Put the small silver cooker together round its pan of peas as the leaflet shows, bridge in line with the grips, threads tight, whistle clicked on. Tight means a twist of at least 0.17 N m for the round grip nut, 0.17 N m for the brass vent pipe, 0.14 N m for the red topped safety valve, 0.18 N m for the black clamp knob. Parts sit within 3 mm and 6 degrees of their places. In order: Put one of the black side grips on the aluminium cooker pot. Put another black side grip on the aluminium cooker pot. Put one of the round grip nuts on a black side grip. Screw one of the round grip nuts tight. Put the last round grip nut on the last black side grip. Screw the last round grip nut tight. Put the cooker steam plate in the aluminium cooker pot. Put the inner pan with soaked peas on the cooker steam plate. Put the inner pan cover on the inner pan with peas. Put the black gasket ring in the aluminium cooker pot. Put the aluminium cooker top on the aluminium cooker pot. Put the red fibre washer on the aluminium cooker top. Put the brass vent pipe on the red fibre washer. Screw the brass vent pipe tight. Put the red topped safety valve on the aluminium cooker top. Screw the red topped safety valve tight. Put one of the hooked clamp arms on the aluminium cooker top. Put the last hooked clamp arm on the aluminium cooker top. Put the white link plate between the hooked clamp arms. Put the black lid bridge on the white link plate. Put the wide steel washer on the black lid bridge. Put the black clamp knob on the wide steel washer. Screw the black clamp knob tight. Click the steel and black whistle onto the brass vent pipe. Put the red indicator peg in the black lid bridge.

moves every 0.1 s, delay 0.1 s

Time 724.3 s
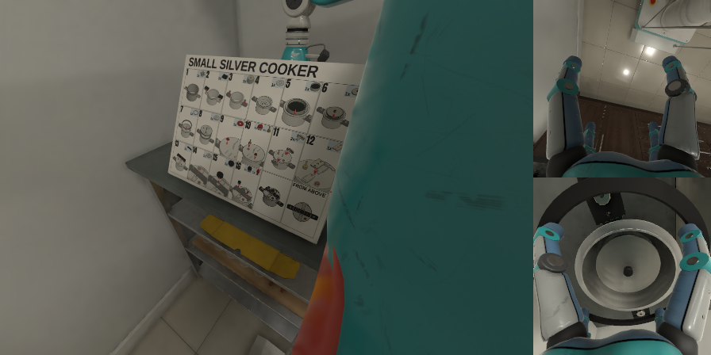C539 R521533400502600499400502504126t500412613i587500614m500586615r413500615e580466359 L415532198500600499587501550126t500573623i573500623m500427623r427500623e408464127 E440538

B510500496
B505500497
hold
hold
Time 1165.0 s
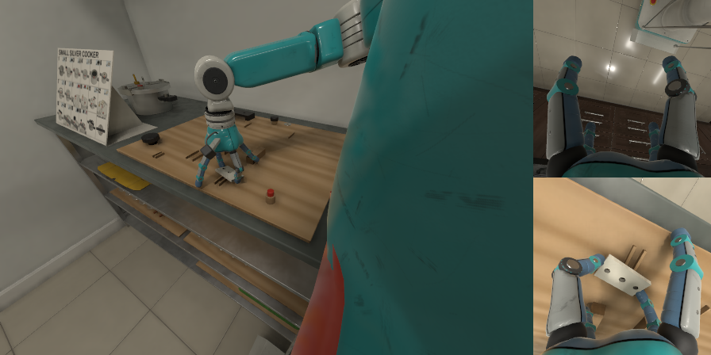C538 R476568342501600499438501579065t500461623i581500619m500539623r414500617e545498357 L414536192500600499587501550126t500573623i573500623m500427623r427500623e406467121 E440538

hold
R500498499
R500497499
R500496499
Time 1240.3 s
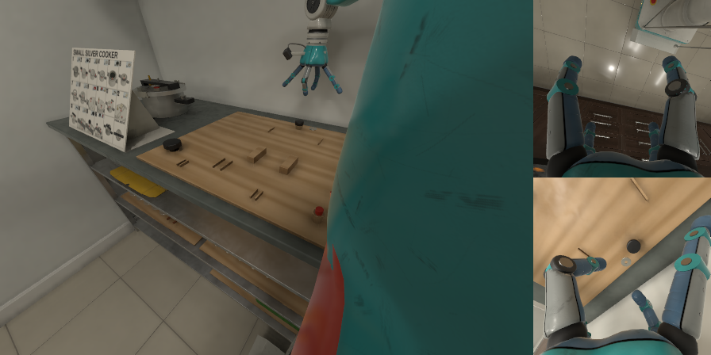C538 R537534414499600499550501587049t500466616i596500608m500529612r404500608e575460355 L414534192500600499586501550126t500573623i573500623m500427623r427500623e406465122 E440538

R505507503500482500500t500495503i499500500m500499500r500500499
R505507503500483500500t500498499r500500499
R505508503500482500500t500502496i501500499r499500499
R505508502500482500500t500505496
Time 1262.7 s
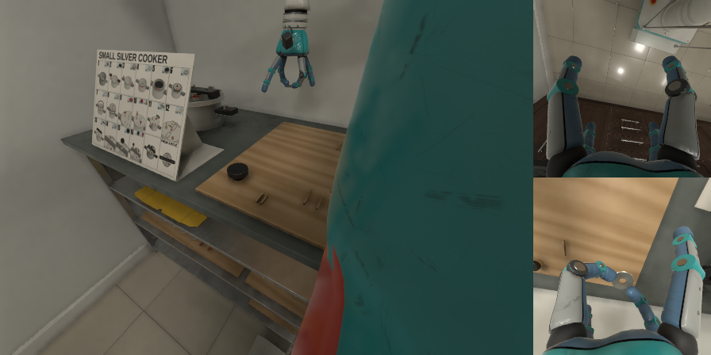C538 R516531388499600499451501587023t500481611i583500618m500517611r417500619e576458350 L413539189500600499586501550126t500573623i573500623m500427623r427500623e405470119 E440538

B517499503
B517499503
B518499502
B518499502
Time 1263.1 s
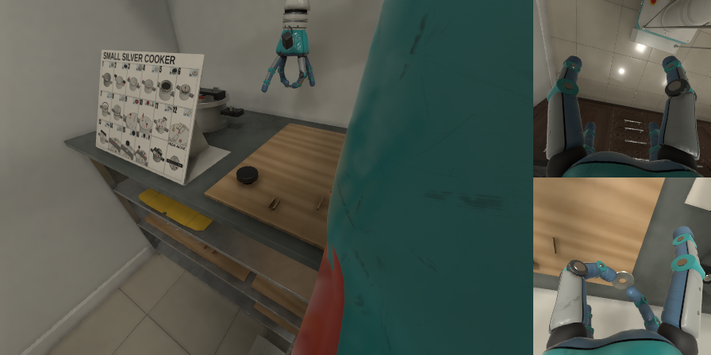C538 R518526392499600499452501587023t500481611i583500618m500517611r417500619e577454354 L414535193500600499587501550126t500573623i573500623m500427623r427500623e406466123 E440538

B518499503
B518499503
B518499504
B518499503
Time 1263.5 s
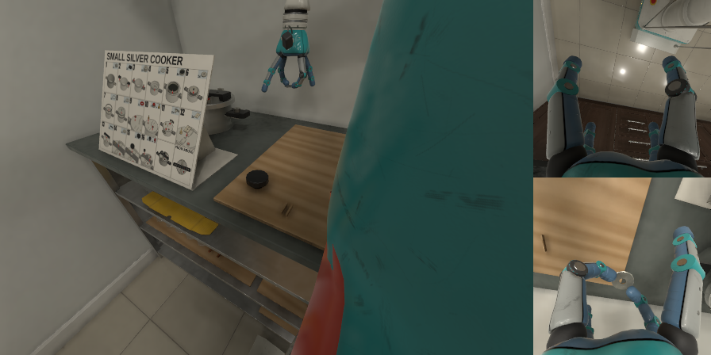C538 R516528392499600499452501588023t500481611i583500618m500517611r417500619e575456354 L412537193500600499587501550126t500573623i573500623m500427623r427500623e404468123 E440538

B518499503
B518499503
B517499503
B517499503
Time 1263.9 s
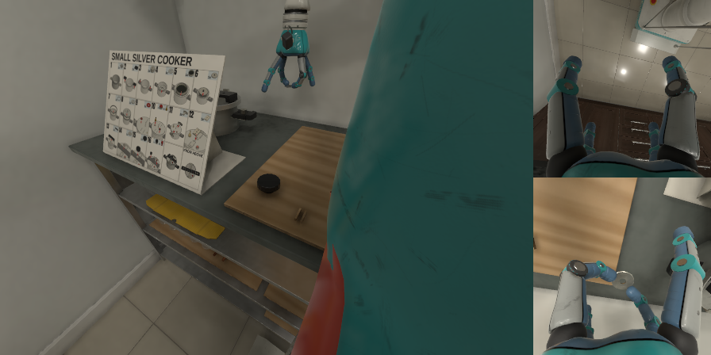C538 R516523391499600499452501587023t500481611i583500618m500517611r417500619e575451353 L412532193500600499587501550126t500573623i573500623m500427623r427500623e404462122 E440538

B518499503
B518499503
B517499503
B517499503
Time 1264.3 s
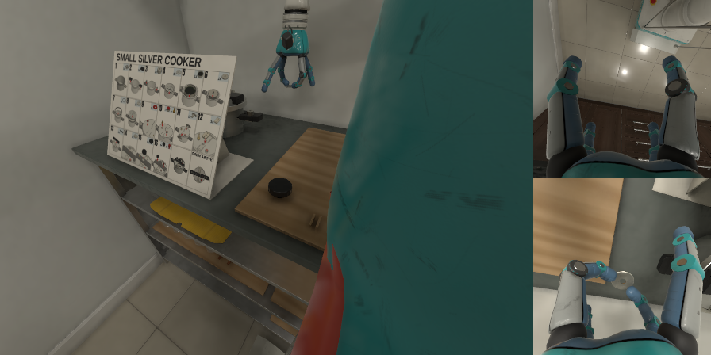C538 R516528392499600499451501587023t500481611i583500618m500517611r417500619e576456354 L413537193500600499586501550126t500573623i573500623m500427623r427500623e406468123 E440538

B517499503
B517499503
B517499502
B517499502
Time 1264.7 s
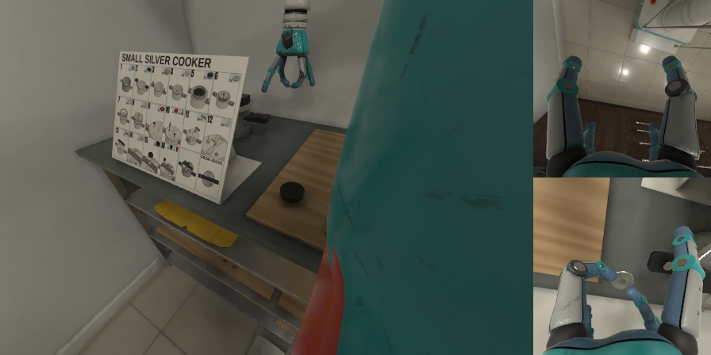C537 R516527393499600499451501587023t500481611i583500618m500517611r417500619e576455356 L414535194500600499586501551126t500573623i573500623m500427623r427500623e407466124 E440538

B516499503
B516499503
B516499503
B516499502
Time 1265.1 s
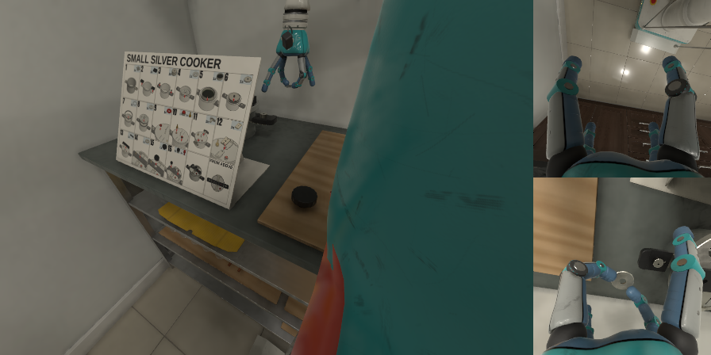C538 R517526392499600499451501587023t500481611i583500618m500517611r417500619e577454354 L414535193500600499586501550126t500573623i573500623m500427623r427500623e407465122 E440538

B516499502
B516499502
B515499502
B515499502
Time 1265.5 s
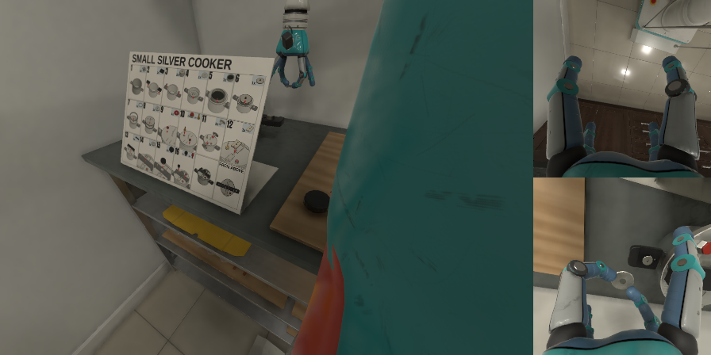C538 R515526392499600499450501587023t500481611i583500618m500517611r417500619e575454355 L414535192500600499586501551126t500573623i573500623m500427623r427500623e406466122 E440538

B515499502
B515499502
B514499502
B514499502
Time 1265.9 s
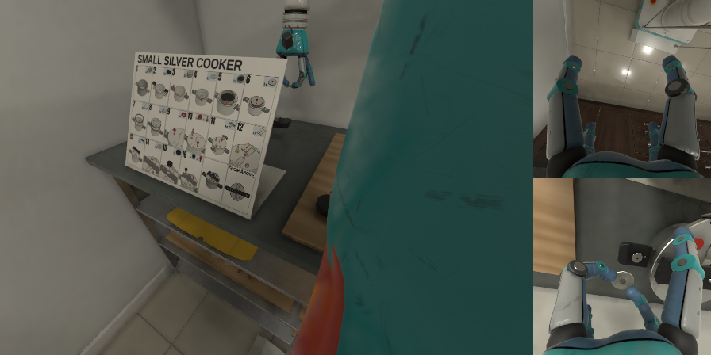C538 R516528389499600499452501588023t500481611i583500618m500517611r417500619e575456351 L412537191500600499587501550126t500573623i573500623m500427623r427500623e404468121 E440538

B514499501
B514499501
B513499501
B513499501
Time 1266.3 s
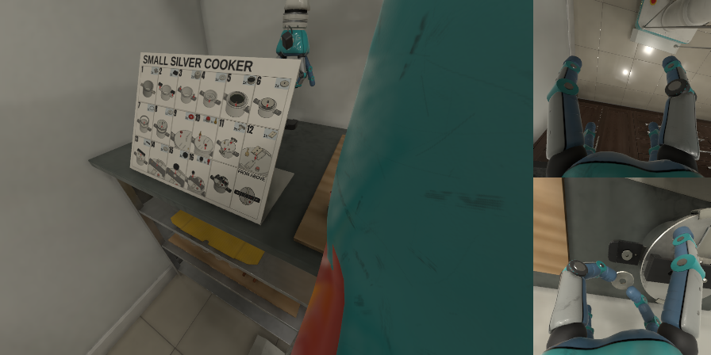C538 R513523391499600499451501587023t500481611i583500618m500517611r417500619e573451353 L410532192500600499586501550126t500573623i573500623m500427623r427500623e402463121 E440538

B513499501
B512499501
B512499501
B512499500
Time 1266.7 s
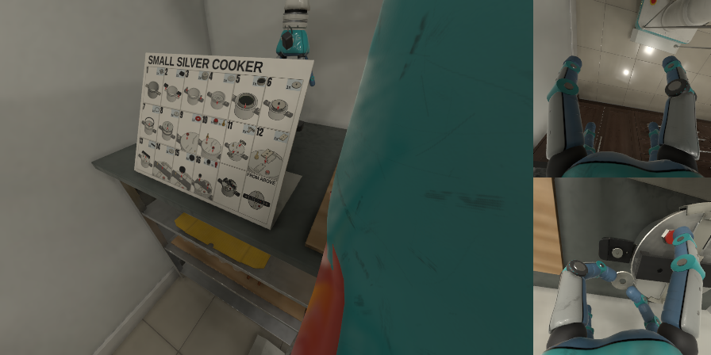C538 R516528392499600499451501587023t500481611i583500618m500517611r417500619e576456354 L414537192500600499586501550126t500573623i573500623m500427623r427500623e406468122 E440538

B511499500
B511499500
B511499500
B511499500
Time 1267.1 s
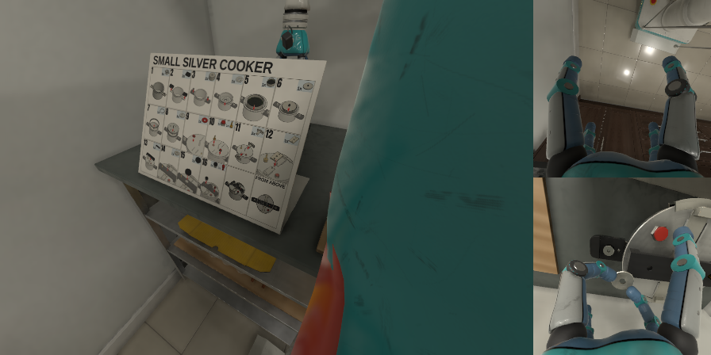C538 R517527391499600499451501587023t500481611i583500618m500517611r417500619e577455354 L415536192500600499586501551126t500573623i573500623m500427623r427500623e408467121 E440538

B510499500
B509499499
B509499499
B509499499
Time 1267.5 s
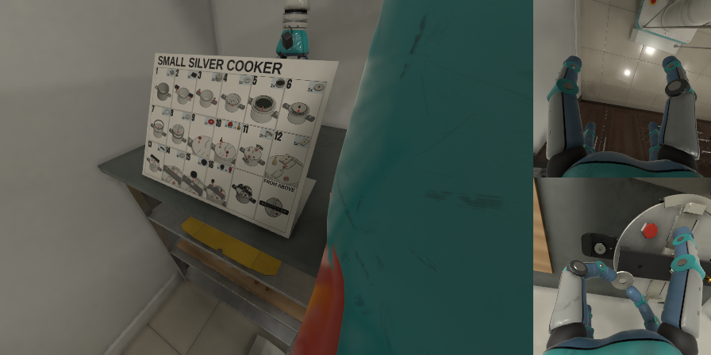C538 R515527392499600499451501587023t500481611i583500618m500517611r417500619e575454354 L413535193500600499586501550126t500573623i573500623m500427623r427500623e405466122 E440538

B509499499
B509499499
B508499499
B507499499
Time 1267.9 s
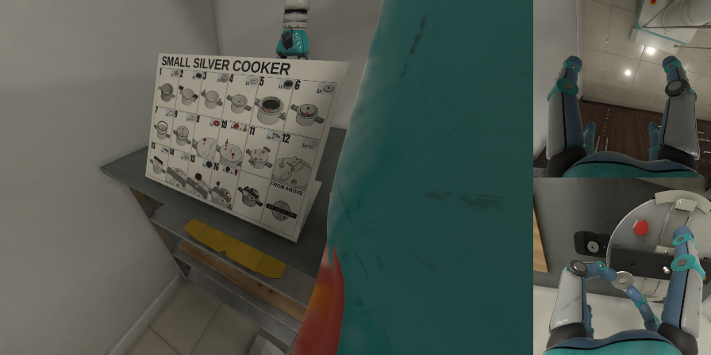C538 R516528391499600499452501588023t500481611i583500618m500517611r417500619e576456353 L413537193500600499587501550126t500573623i573500623m500427623r427500623e404467123 E440538

B507499499
B507499499
B506499499
B506499499
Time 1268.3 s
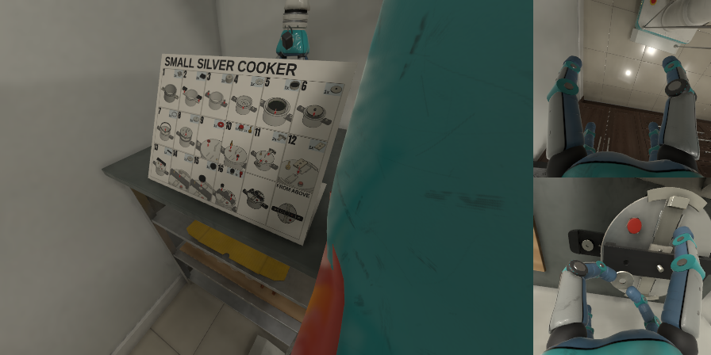C538 R517526393499600499451501587023t500481611i583500618m500517611r417500619e577454355 L414534194500600499586501550126t500573623i573500623m500427623r427500623e406465124 E440538

B506499499
B505499500
B504499500
B504499500
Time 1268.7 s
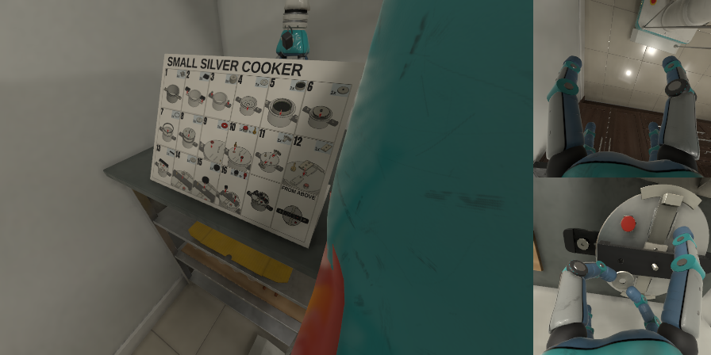C538 R515527391499600499451501587023t500481611i583500618m500517611r417500619e575454353 L412535192500600499586501550126t500573623i573500623m500427623r427500623e405466122 E440538

B504499500
B504499499
B503499499
B502499499
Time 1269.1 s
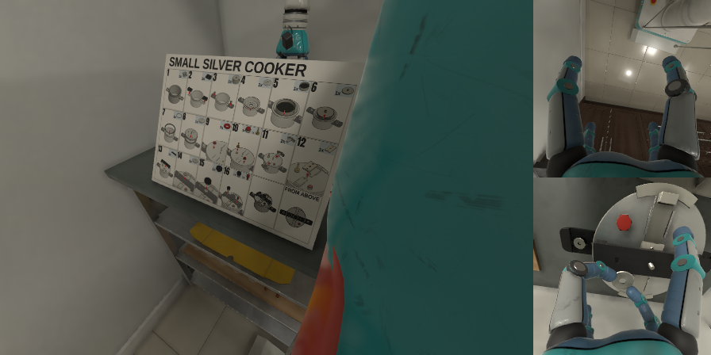C539 R517527390499600499452501587023t500481611i583500618m500517611r417500619e576455352 L413536192500600499587501550126t500573623i573500623m500427623r427500623e405467121 E440538

B502499499
B502499499
hold
B501499499
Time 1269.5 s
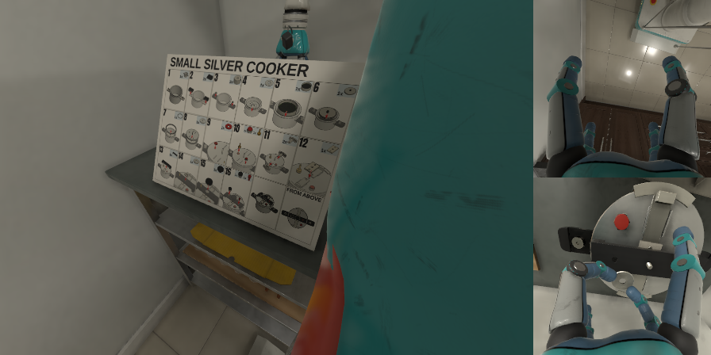C539 R517527390499600499452501587023t500481611i583500618m500517611r417500619e576455352 L413536192500600499587501550126t500573623i573500623m500427623r427500623e405467121 E440538

hold
hold
B500500500
hold
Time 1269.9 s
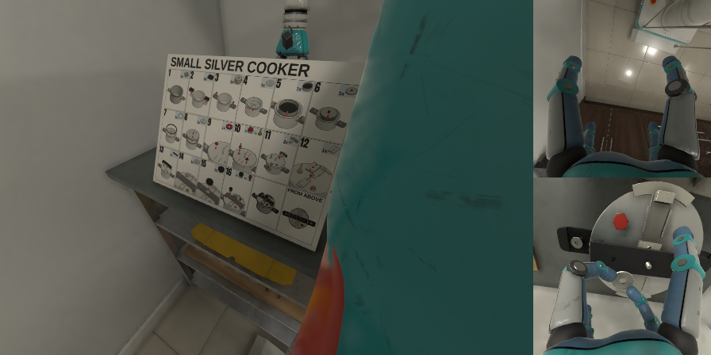C539 R517527391499600499452501588023t500481611i583500618m500517611r417500619e576455353 L413536192500600499587501550126t500573623i573500623m500427623r427500623e405467122 E440538

hold
hold
hold
hold
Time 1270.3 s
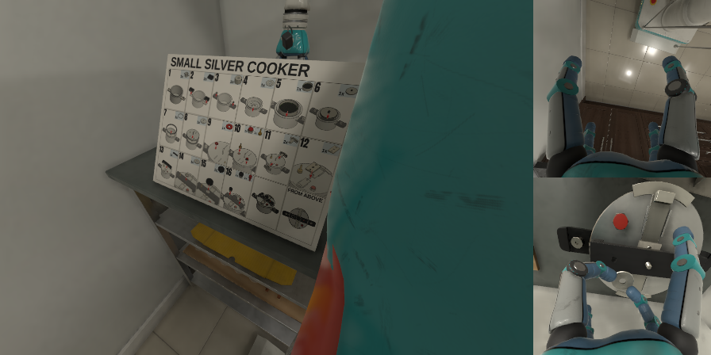C539 R517527391499600499452501588023t500481611i583500618m500517611r417500619e576455353 L413536192500600499587501550126t500573623i573500623m500427623r427500623e405467122 E440538

R499499500
R498500500
R497500500
R496500501
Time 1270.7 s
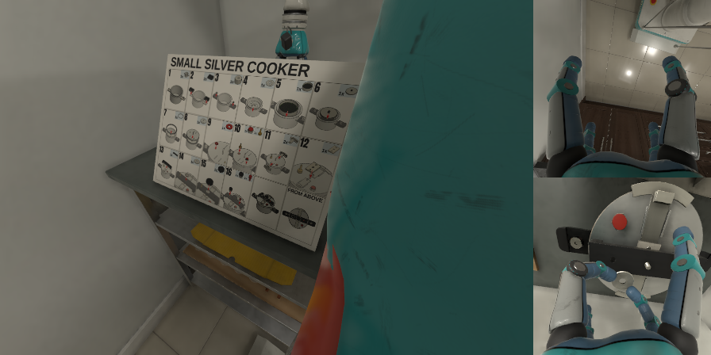C539 R516528391499600499452501588023t500481611i583500618m500517611r417500619e576456353 L413536193500600499587501550126t500573623i573500623m500427623r427500623e405467122 E440538

R495500501500501500500
R494500501
R494500501500501500500
R494500501
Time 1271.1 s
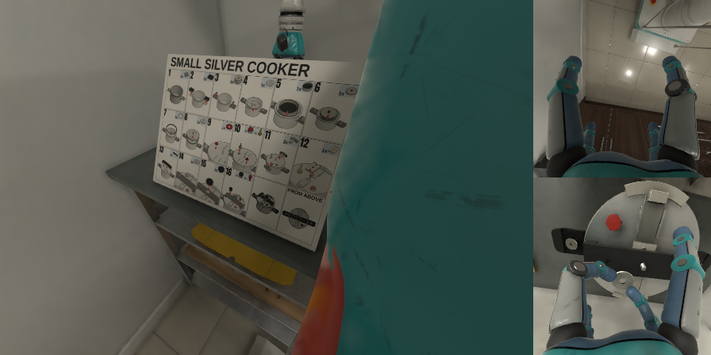C539 R514528391500600499452501588023t500481611i583500618m500517611r417500619e575459354 L413536192500600499587501550126t500573623i573500623m500427623r427500623e405467122 E440538

R494500501
R493501501500501500500
R493501502
R493501501
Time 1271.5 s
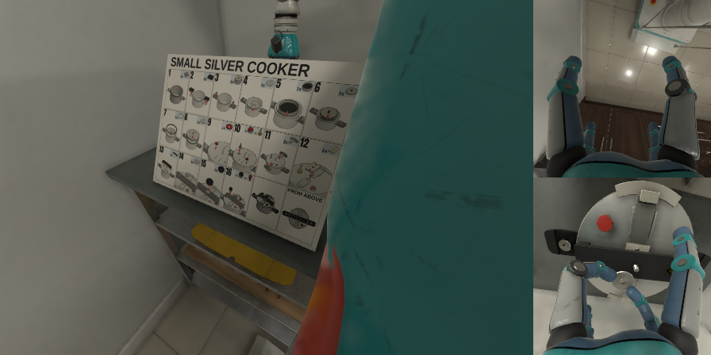C539 R511529392500600499453501588023t500481611i583500618m500517611r417500619e573463356 L413536192500600499587501550126t500573623i573500623m500427623r427500623e405467122 E440538

R494500501
R495500501500501500500
R495501501
R496502500
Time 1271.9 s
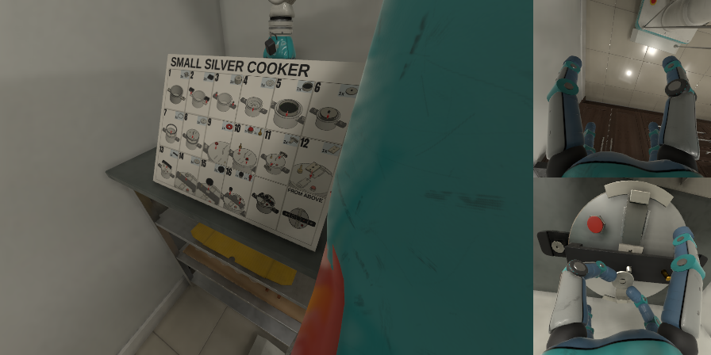C539 R508530393500600499454501589023t500481611i583500618m500517611r417500619e571466357 L413536192500600499587501550126t500573623i573500623m500427623r427500623e405467122 E440538

R497504500
R498504500m500497499
R499504500
R500504500
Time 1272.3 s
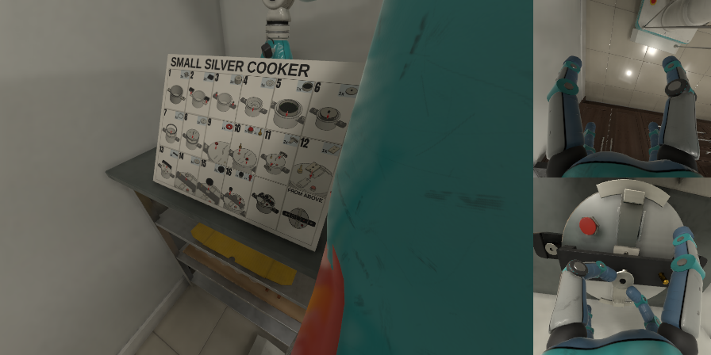C539 R507532393500600499455501589023t500481611i583500618m500517611r417500619e569468358 L413536192500600499587501550126t500573623i573500623m500427623r427500623e405467122 E440538

R500503500
R500501500
Rm500495498
hold
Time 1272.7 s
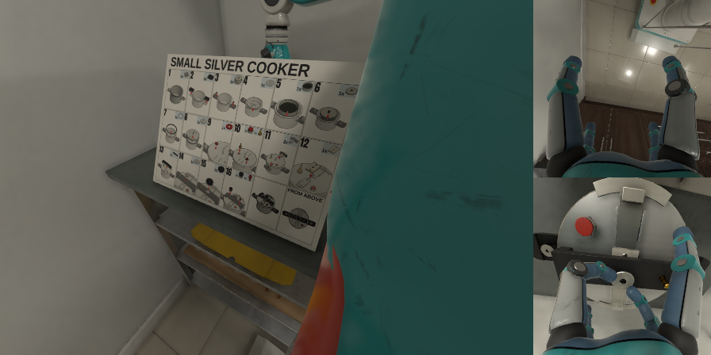C539 R506534393500600499454501589023t500482610i583500618m500518611r417500619e569470358 L413536192500600499587501550126t500573623i573500623m500427623r427500623e405467122 E440538

hold
hold
hold
R500499500
